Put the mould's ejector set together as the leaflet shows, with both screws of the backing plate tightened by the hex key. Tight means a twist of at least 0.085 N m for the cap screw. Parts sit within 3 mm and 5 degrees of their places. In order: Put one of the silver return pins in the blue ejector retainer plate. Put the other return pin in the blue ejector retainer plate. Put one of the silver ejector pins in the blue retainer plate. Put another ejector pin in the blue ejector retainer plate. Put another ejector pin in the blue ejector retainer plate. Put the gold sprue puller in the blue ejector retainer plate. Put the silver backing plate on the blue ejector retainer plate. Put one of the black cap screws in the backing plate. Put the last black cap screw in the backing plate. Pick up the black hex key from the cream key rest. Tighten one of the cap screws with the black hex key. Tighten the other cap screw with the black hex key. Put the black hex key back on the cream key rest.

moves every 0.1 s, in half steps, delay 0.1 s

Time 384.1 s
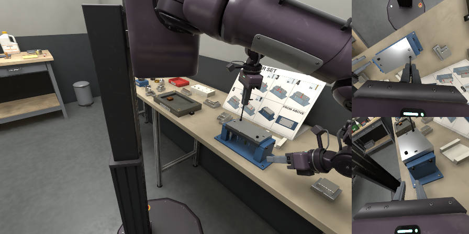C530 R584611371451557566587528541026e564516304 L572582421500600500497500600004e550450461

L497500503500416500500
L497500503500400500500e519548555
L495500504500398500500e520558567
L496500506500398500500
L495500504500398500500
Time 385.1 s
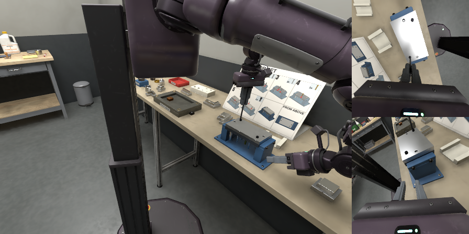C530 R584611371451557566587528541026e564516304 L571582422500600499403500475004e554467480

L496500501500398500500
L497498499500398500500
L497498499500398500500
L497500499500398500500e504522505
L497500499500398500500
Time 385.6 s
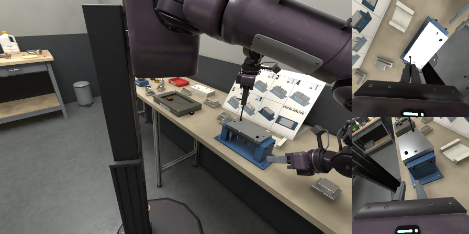C530 R584611371451557566587528541026e564516304 L571582421500600499467499406004e555474484

L498498501500398500500
L498498501500398500500e503518501
L498500501500398500500
L498498501500398500500e501518504
L498498501500398500500
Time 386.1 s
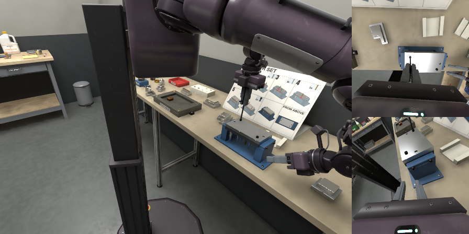C530 R584611371451557566587528541026e564516304 L571582421500600500560500420004e555479486

L498498501500398500500
L498500501500398500500e501520508
L499498503500398500500e501498497
L499498503500398500500e501496497
L499498503498398501500e499506503
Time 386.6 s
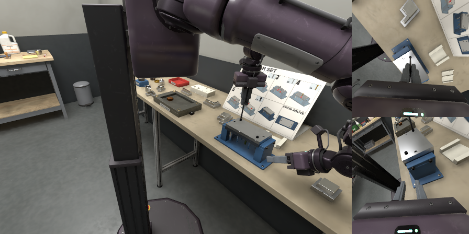C530 R584611371451557566587528541026e564516304 L571581421500600500600500506004e555483487

L499498503498396501500e499506503
L499498503500398500500e501496497
L499498503500398500500e502494493
L499498503500398500500
L497500503500398500500
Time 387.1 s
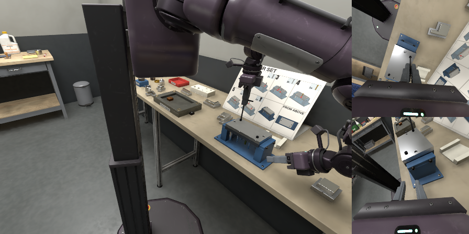C530 R584611371451557566587528541026e564516304 L572581421500600500551500586004e555483487

L498500505500404500500e499520504
L497500503500440500500
hold
hold
hold
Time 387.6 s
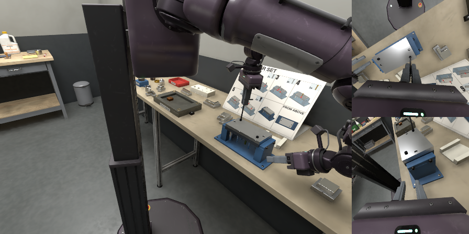C530 R584611371451557566587528541026e564516304 L572581421500600500497500600004e555487488

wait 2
L496500501
L496502501
hold
L497502503
L497502503
L496502501
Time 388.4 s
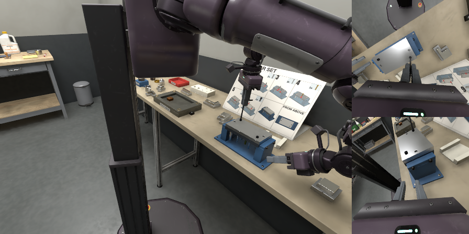C530 R584611371451557566587528541026e564516304 L571582421500600500498500600004e555487488

L496502501
hold
hold
hold
L496500501498514501500
L498500501498530501500
